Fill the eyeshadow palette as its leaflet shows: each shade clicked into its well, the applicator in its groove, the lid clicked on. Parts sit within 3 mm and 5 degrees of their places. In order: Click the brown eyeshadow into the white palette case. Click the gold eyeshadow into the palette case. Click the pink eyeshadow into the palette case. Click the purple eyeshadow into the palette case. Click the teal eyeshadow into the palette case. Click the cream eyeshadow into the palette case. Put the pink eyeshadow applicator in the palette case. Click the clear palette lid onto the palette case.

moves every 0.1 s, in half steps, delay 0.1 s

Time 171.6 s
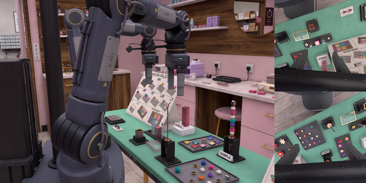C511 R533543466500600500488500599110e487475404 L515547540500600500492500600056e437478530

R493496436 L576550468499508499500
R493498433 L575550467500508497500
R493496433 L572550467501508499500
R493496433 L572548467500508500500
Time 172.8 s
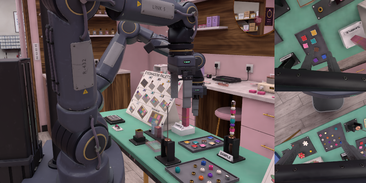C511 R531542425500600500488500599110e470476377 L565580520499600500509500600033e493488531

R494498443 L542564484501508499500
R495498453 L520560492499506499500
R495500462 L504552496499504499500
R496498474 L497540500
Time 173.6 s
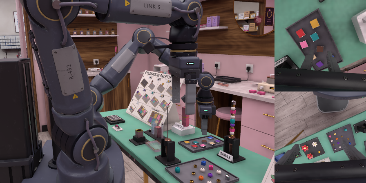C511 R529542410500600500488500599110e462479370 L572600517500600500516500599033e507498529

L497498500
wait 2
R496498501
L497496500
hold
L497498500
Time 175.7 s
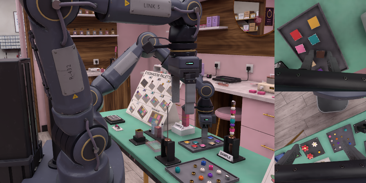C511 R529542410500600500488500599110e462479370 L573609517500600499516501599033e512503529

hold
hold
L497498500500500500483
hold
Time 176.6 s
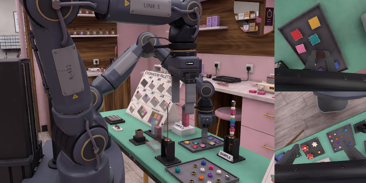C511 R529542410500600500488500599110e462479370 L573609516499600499515501599021e512503529

L499470501
L499454499
L494440497
L482428501500498500500
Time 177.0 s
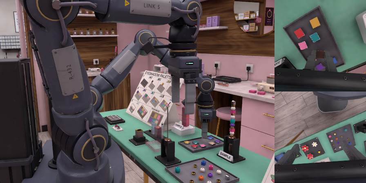C511 R529542410500600500488500599110e462479370 L573602516500600499515501599021e509500529

L466420507500496500500
L446432512500492500500
L429448514500490500500
L416460517500490500500
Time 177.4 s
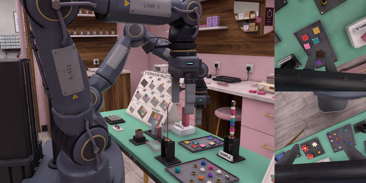C511 R529542410500600500488500599110e462479370 L564587518500600499511501599021e499491530

L410470517500490500500
L410478520501490501500
L410480523500490503500
L411482527499488501500
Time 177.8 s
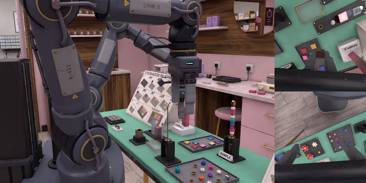C511 R529542410500600500488500599110e462479370 L545581522501600500503500600021e481483532

L414482533500488500500
L417486543501490501500
L424492553501490501500
L431496563500490500500
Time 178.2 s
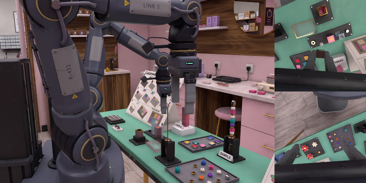C511 R529541410500600500488500599110e462479370 L528578530500600500495500600021e463478533

L436498569500490500500
L443502571501490501500
L443508574501488501500
L443508574500488500500
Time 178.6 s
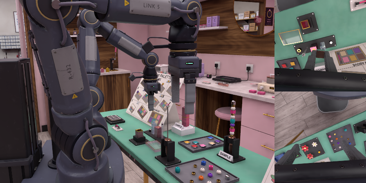C511 R529541410500600500488500599110e462479370 L514579546500600500487500599021e451477532

L444506572500490500500
L447504575501490501500
L446506577501490501500
L447504575501490499500
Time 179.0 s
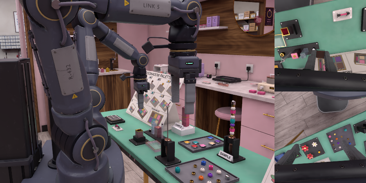C511 R529541410500600500488500599110e462479370 L503580562500600499479501598021e446477531

L447502575501488499500
L446504577501488501500
L446506577501490501500
L447506575500490500500
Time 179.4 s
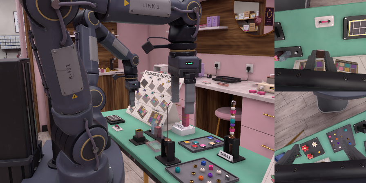C511 R529541410500600500488500599110e462479370 L491581579500600500471500596021e448477532

L447504573501490499500
L444504575503488500500
L444504575501488501500
L444506575500490500500
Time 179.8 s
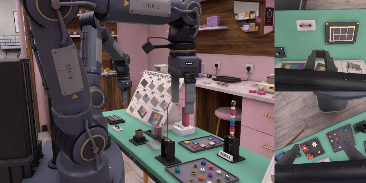C511 R529541410500600500488500599110e462479370 L480583595501600500464500593021e453478535

L446508574500490500500
L444516572503490500500
L447528570503492500500
L462546553500494500500
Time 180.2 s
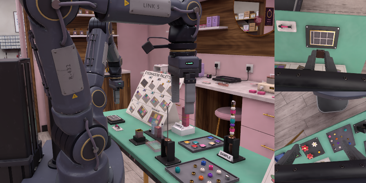C511 R529541410500600500488500599110e462479370 L469586611500600500457500590021e461483544

L479560533
L492562512
L499554501
L500542497
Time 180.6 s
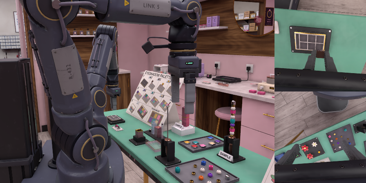C511 R529541411500600500488500599110e462479370 L465598618500600499455501590021e466491555

L497528497
L497514497
hold
hold
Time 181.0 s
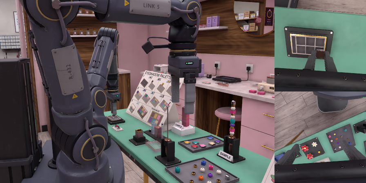C511 R529541411500600500488500599110e462479370 L465604617500600500456500590021e467494558

hold
hold
hold
L500496497
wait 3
L497500497
L496502493
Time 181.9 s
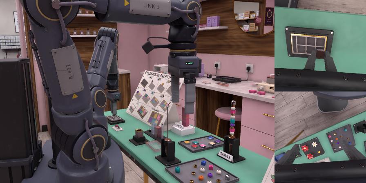C511 R529541410500600500488500599110e462479370 L465604617500600500455500590021e467494558

L496502493
L499502496
L500502497
L499504499
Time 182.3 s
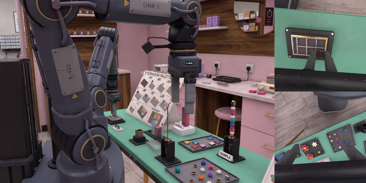C511 R529541410500600500488500599110e462479370 L464604617500600500455500590021e467494558

L499502499
L497502497
L499502496
hold
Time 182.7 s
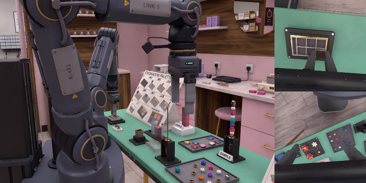C511 R529541411500600500488500599110e462479370 L464605616500600500455500590021e467494558

L500502497
hold
L500504497
hold
L499504499
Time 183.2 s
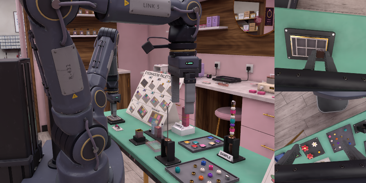C511 R529541410500600500488500599110e462479370 L464606616500600500455500590021e467494558

hold
L497502497501500501500
hold
L499498499500500500500
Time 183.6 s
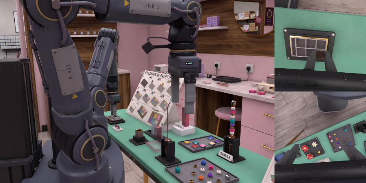C511 R529541410500600500488500599110e462479370 L464606616500600500455500589021e468495559

hold
hold
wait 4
L500496497
hold
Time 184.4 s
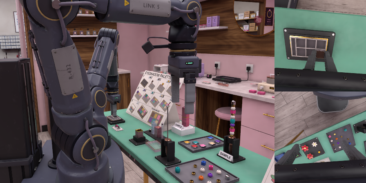C511 R529541411500600500488500599110e462479370 L464606616500600500455500589021e468495559

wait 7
L500500497
hold
hold
L499498499501500499514
L499498499501500499510
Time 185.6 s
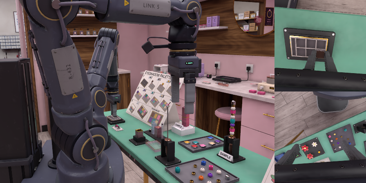C511 R529541411500600500488500599110e462479370 L465606616500600500455500590021e468495559

hold
hold
hold
hold
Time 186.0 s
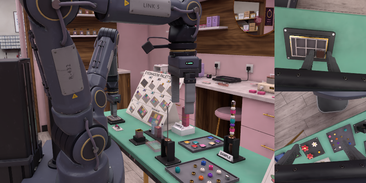C511 R529541410500600500488500599110e462479370 L465606616500600501455500590031e467495558

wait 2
L499486499
L499470499
L499452499
L500442494
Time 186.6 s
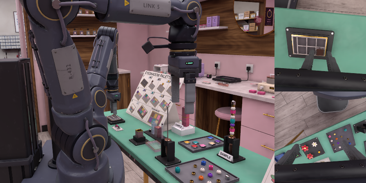C511 R529541411500600500488500599110e462479370 L465602617501600501455500589031e467493557

L512434478
L526430460
L539444442
L548464431499502501500
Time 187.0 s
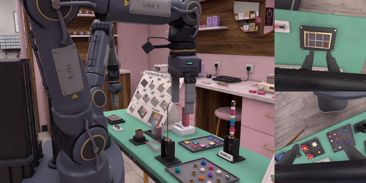C511 R529541410500600500488500599110e462479370 L468588611501600501455499589031e463486548

L556478425
L556486425
L554490423500502500500
L552490423
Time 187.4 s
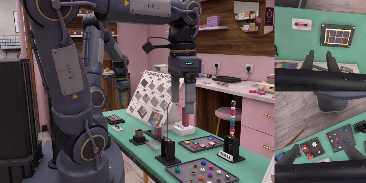C511 R529541410500600500488500599110e462479370 L480584595500600501456499590031e456479538

L550488422499502499500
L550488419499502499500
L550492422
L553494422500502500500
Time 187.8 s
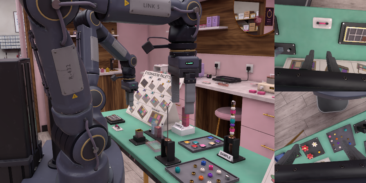C511 R529541410500600500488500599110e462479370 L491582578500600501458499591031e449477532

L552494423
L552492420497502500500
L550490424497502500500
L553490422
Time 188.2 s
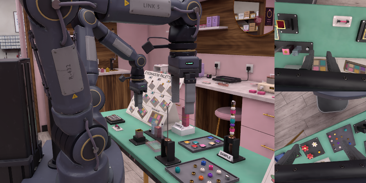C511 R529541410500600500488500599110e462479370 L503581561500600501459499591031e446477531

L554490423500502500500
L556490425
L556490425499502499500
L557492426499502499500
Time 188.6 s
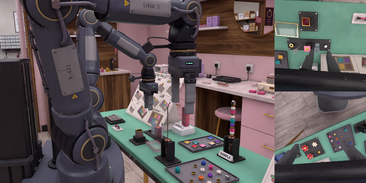C511 R529541410500600500488500599110e462479370 L515579545500600501460499592031e450477532

L560498429
L564502431500502500500
L569506437
L575512443499502499500
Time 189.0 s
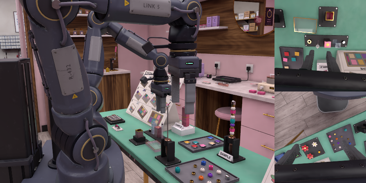C511 R529541410500600500488500599110e462479370 L528579530499600501461499592031e461478533

L576518450499504499500
L577524454
L574536460
L565550465
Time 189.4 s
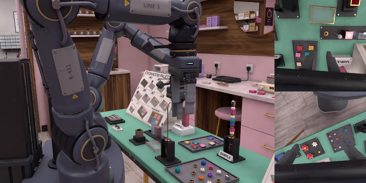C511 R529542410500600500488500599110e462479370 L545583519500600501463499593031e478481531

L544562477
L522566485
L506564495500502497500
L499556499
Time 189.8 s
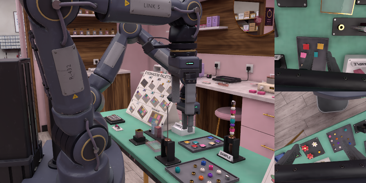C511 R529542410500600500488500599110e462479370 L554597514500600501463499593031e494488528

L497540500
L497530500
L499516501
hold
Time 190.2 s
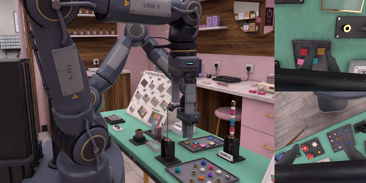C511 R529542410500600500488500599110e462479370 L554605514500600501464500593031e499491527

hold
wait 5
L496504504500500500497
L494508505
L496510504
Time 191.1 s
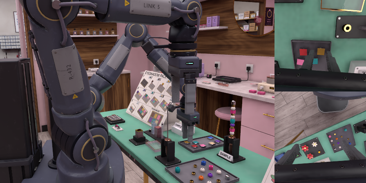C511 R529542410500600500488500599110e462479370 L554606514500600501464500593031e500491528

L499510499500500500507
L499510499
L500508500
hold
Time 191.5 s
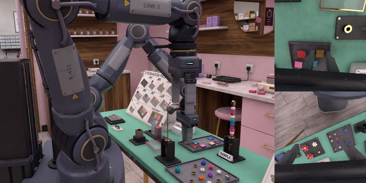C511 R529542410500600500488500599110e462479370 L554608515500600501464499593028e501492528

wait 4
L497498500500500500488
hold
hold
hold
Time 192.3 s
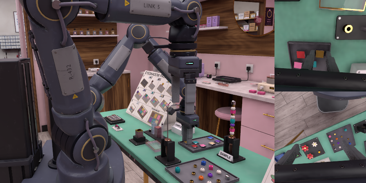C511 R529542410500600500488500599110e462479370 L553609515500600501464499593022e502493528

hold
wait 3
L499486499
L500472500
L499454501
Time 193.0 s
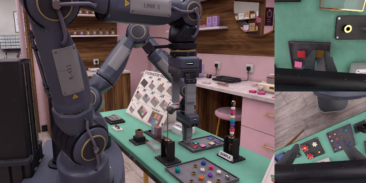C511 R529542410500600500488500599110e462479370 L554607515500600501464499593021e501492528

L496442501
L487428504500496500500
L476422506500490500500
L457430515500480500500
